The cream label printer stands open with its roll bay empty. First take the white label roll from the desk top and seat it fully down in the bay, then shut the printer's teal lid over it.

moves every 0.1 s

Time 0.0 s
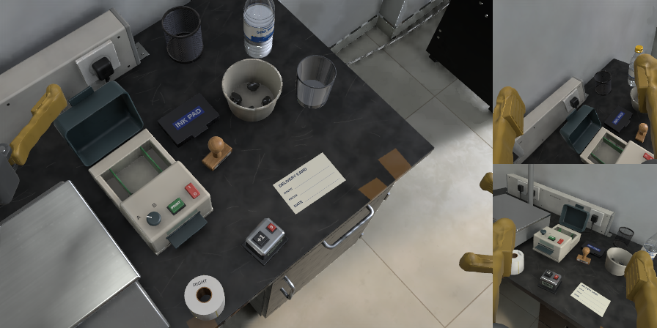C565 R566657302409510539540507591100e661604237 L432623327509523597599492493100e396652215

R499499497 L500500498
R496506495500500499500 L503505496497500496500
R488516490500499498500 L510514494493499490500
R479528484500497496500 L516523492490499485500
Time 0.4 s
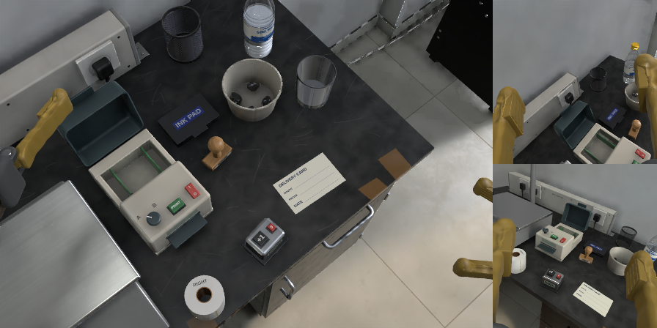C565 R564659301408511538539507592100e661605238 L434626326510526596599486494100e396652215

R471536480499495494500 L519527492488498482500
R466539477499493492500 L518529491487499481500
R462539475499493491500 L515528491486499480500
R460538475500493491500e467512550 L513528490486499480500
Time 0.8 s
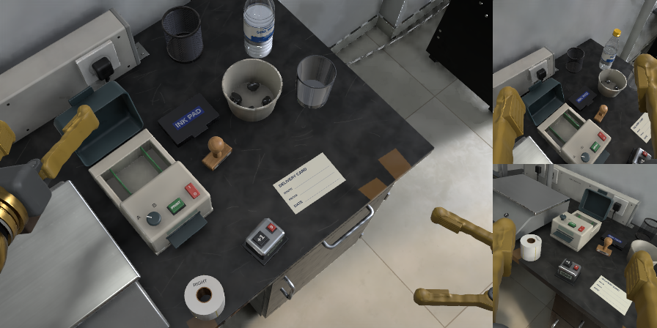C565 R553672294407519531533504594100e657611249 L440636324515538591593464500100e396652214

R459538476500493491500 L512528490486498480500
R457537478500493491500 L511528489487498481500
R456537480500493491500 L510528488487499481500
R456536480499493491500 L510529487487499481500
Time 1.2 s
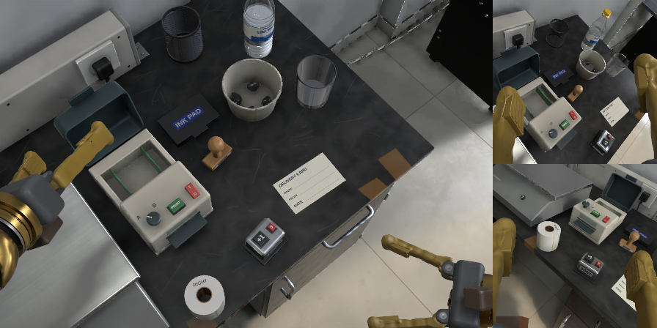C565 R539685288407529524525502597100e644614264 L444646321523547585583445508100e396654213

R456535480499493491500 L510529485486499481500
R456535483499492490500 L510530484486499481500
R456536487500492490500 L510531483486499480500
R457537495500492490500 L511532483487499480500
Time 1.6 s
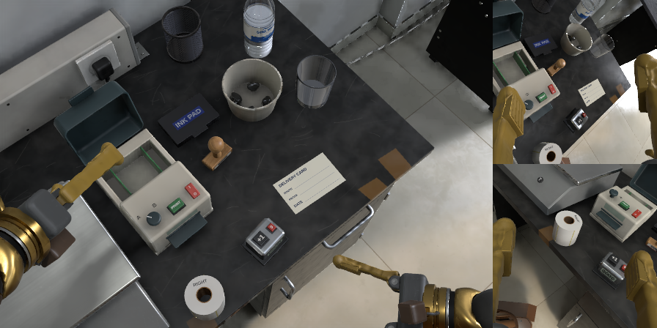C565 R525697284409539515517500599100e624616277 L447656317533554578569430520100e397657209

R458538500499492491500 L512533483487499481500
R459538506499492491500 L513534484487499481500
R459538507499492491500 L514534485487499481500
R460538508499492491500 L515535486486498480500
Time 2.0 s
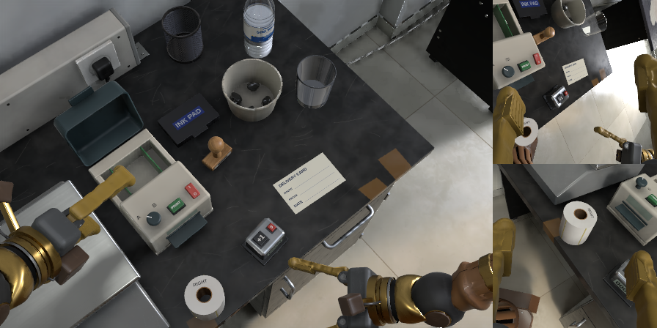C565 R511710287413548506507500600100e606622284 L452668312544557570552421532100e399660204

R460538508499493491500 L517535487486499481500
R463537506499493491500 L520534488487499481500
R467537506500493491500e474541504 L524533489487499481500
R472534507500495492500e472535502 L526530490488499483500
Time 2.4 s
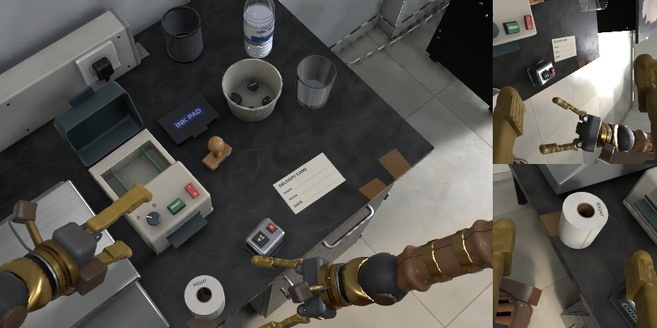C565 R500722291417556499499501600100e595633286 L458679309554556563535417544100e400662202

R476529506500497494500e475531500 L527527491490499486500e492489522
R483520502e480523499 L522520493493499490500e492485526
R491511498501501498500 L514511494e492485523
hold
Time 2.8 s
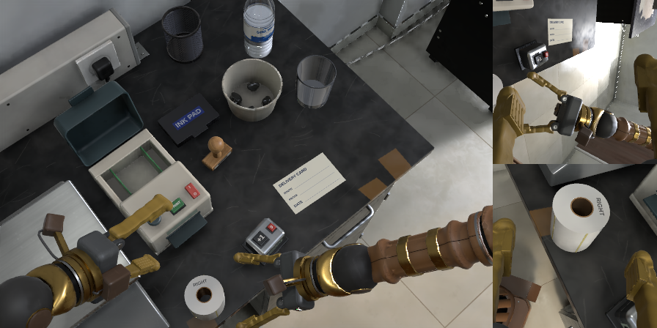C565 R493730294420560496496501600100e591643286 L466687307560555558523418552100e399660203

hold
hold
hold
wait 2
R500499491
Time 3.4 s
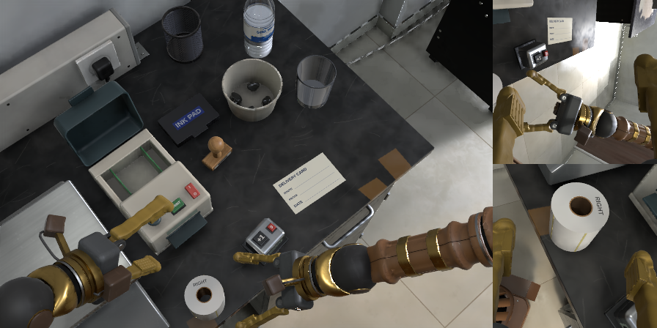C565 R493730294421561496496501600100e592644286 L466687307560554558523418552100e399660203

R500499490 L499498497
hold
hold
hold
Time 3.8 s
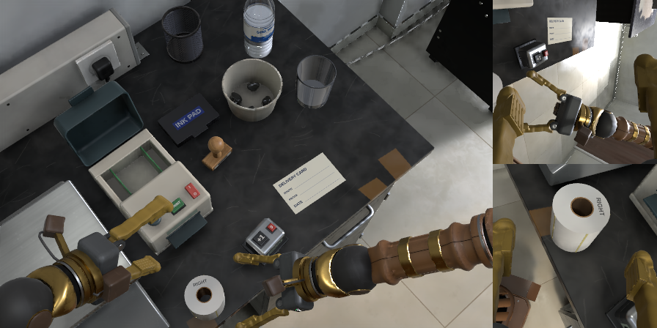C565 R493730294421561496496501600100e593645286 L466686307560554558523418552100e399660203

R489508491
R478517491
R469525490
R467526492
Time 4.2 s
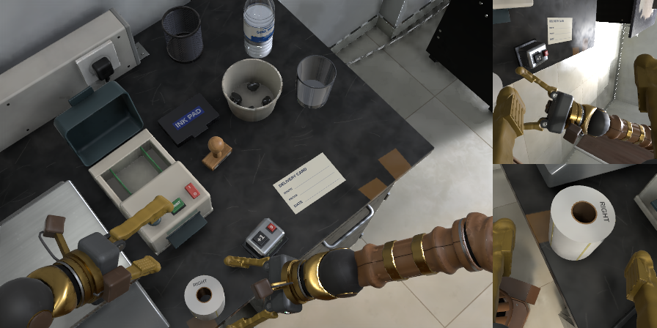C565 R488735293421561496496501600100e586649285 L466686307560554558524418552100e399660203

R469524492e453516489
R472521494e459515487
R478517494e468515488
R483513495e473510489
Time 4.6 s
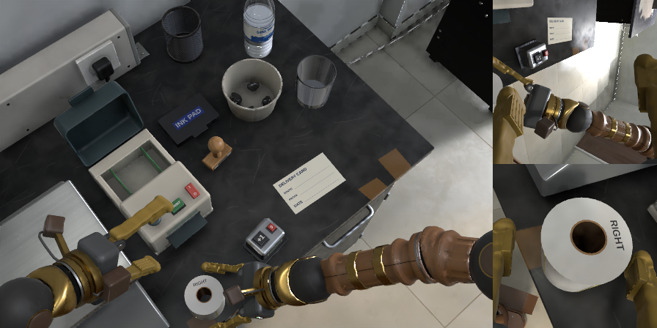C565 R478742293421561496496501600100e574655282 L466686307560554558524418552100e399660203

R490508495
hold
hold
R502500496501501500460
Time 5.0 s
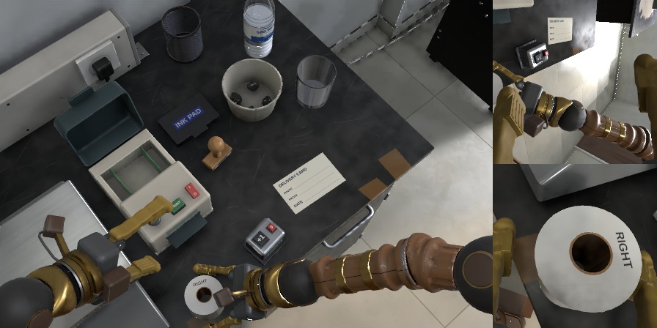C565 R475745293421561496496501600100e571658281 L466687307560554558524418552100e399660203

R502499496500501500460
R502499495500501500460
hold
R502500495
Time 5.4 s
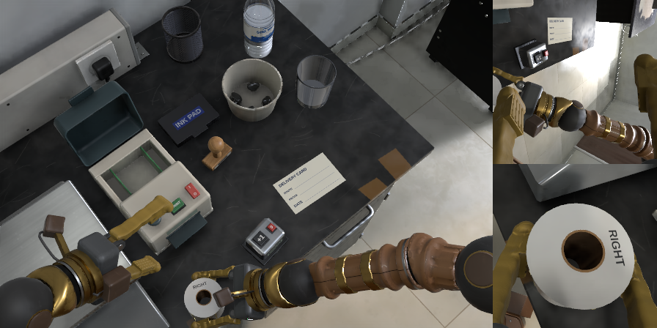C565 R475744293421561497497501600069e571658281 L466687307560554558524418552100e399660203

hold
R502497496
R502483497499501500500
R502466500496502501500
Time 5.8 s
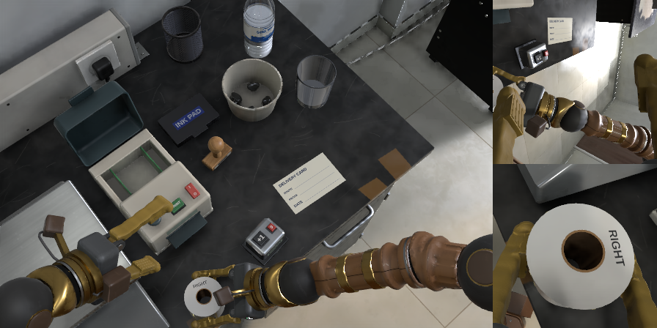C565 R475742293421561497497501600069e572657281 L466687307560554558523418552100e399660203

R502453504491505503500e497458507
R502448508486508504500e496454505
R503448513482510505500e497457503
R503447518480511506500e496460501
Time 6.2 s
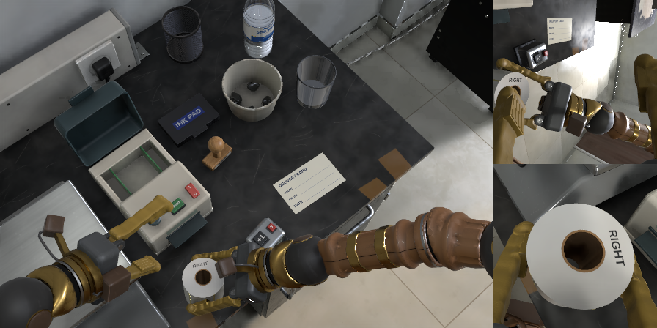C565 R475725297418557495506517598069e574644284 L466686307560554558523418552100e399660203

R503450522480511506500e495465499
R503451525480511506500e496470498
R503453528480511506500e496475497
R504454530480511506500e498485499
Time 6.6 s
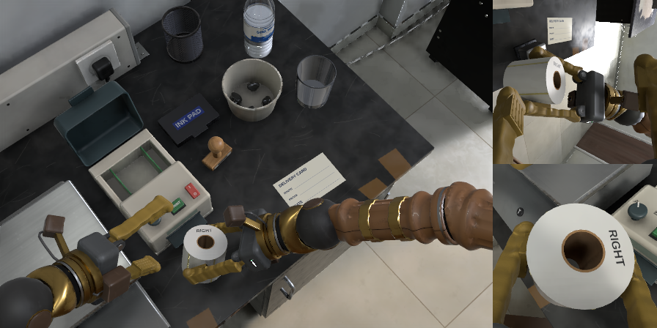C565 R476709307413550493515540590069e575632284 L466686307560554558523418552100e399660203

R504458530481510505500e496489498
R504464527483509504500e497496499
R503476518489506503500
R502488509
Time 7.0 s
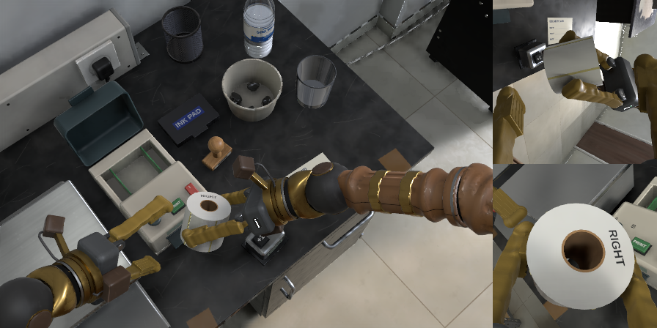C565 R477698315411545492521556580069e576626283 L466687307560554558523418552100e399660203

hold
hold
R501499498
hold
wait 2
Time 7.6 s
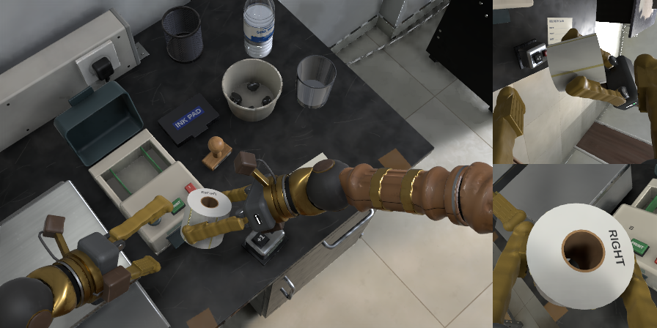C565 R477698316411544493521556580069e576626283 L466687307560554558523418552100e399660203

R501499499
hold
hold
hold
L509507506
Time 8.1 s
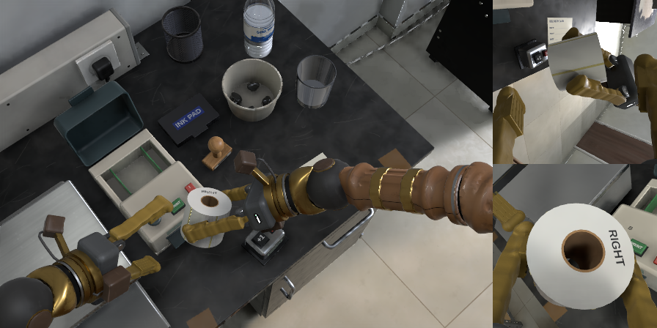C565 R477698316411544493521556580069e576626283 L466687307560554558523418552100e399660203

L519515514501500499500
L525520519
L524520519500500499500
L519516514500500499500
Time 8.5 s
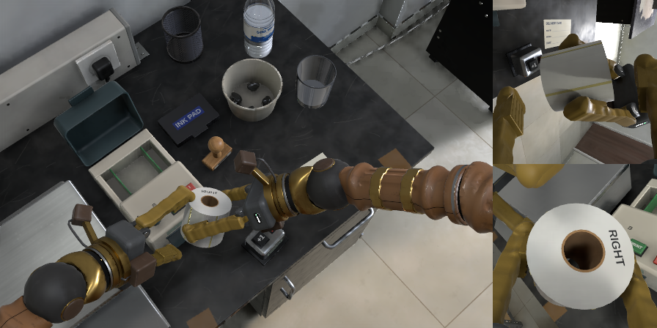C565 R477698317411544493521556580069e576626283 L473692313561554558523418552100e396654215

R501499497 L514512511
L508507505
hold
L500499498
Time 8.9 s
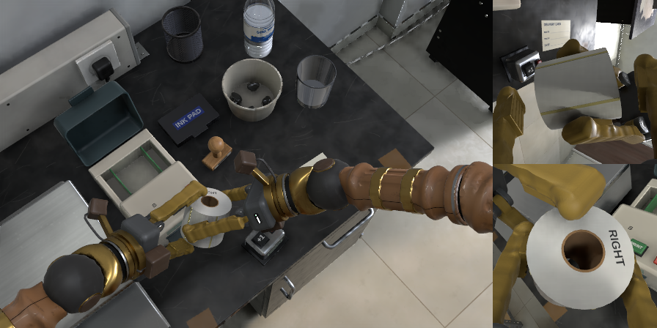C565 R477698316411544493521556580069e576626283 L477696317561553558522418552100e395648224

L499498497500499500460
L498498497500499500460
L498498497500500500460
L498498497500500500469
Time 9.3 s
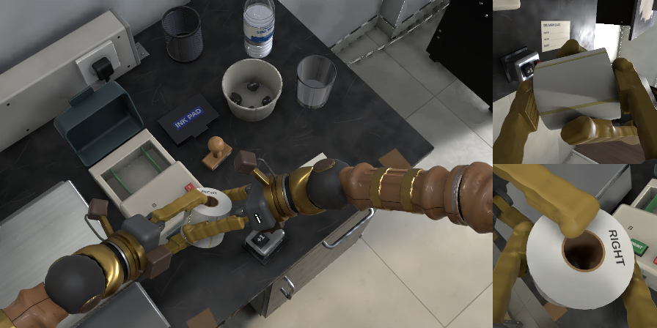C565 R477698316411544493521556580069e576626283 L477696317561553559522417552064e395648224

hold
L498499497
hold
hold
R501499497500501500531
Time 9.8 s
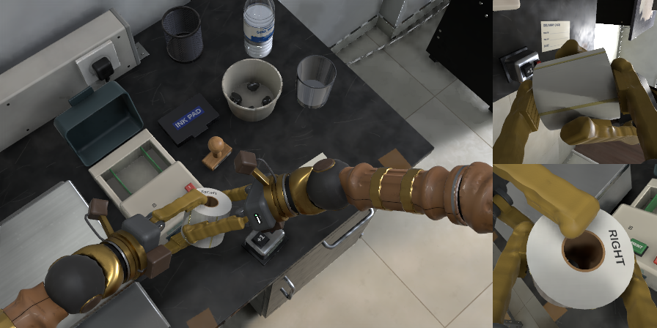C565 R477698316411544492521556580069e576626283 L477696317561553559522417552063e395648224

hold
hold
hold
R501500498
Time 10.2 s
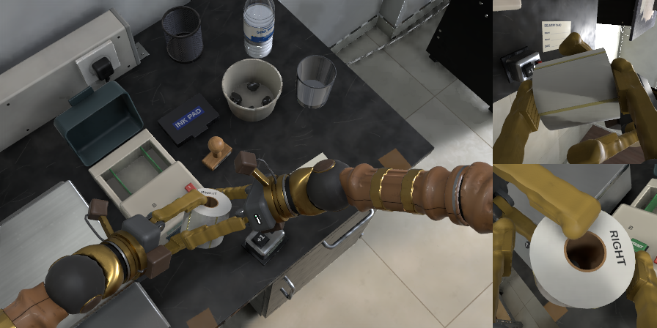C565 R477698316411544493521556580100e576626283 L477696317560554559522418552063e395648225

hold
R510495499
R526488500
R542479502 L494498502500500503500
R554474502 L487497510499500511500
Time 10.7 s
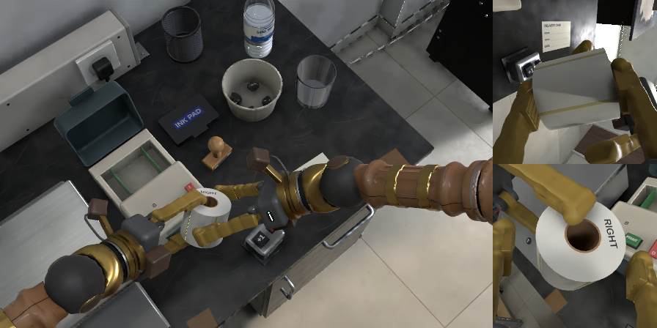C565 R484695317411544493522556580100e582622284 L477696317560554559523418552063e395648225

R554473502 L480497519498499518500
R548476502 L476496525497498522500
R535482501 L474497526497497523500
R520490499 L473497526497497523500
